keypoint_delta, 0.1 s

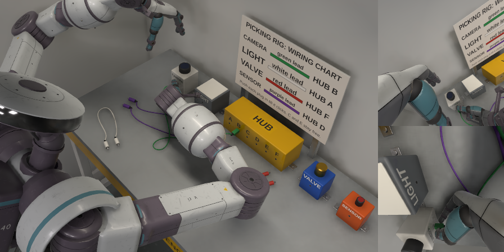R -65 1163 1263, -2 9 100, -11 99 -9, 8, tips 21 38 153, 24 76 155, 9 56 80. L -86 904 1238, 0 100 0, -75 0 -67, 119, tips 22 14 152, 30 -130 154, 6 -130 154. Base. Camera 1209, 0 74 67, 100 0 0

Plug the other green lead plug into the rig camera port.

R500500500500496500499505499t501500500i499503500m500497508
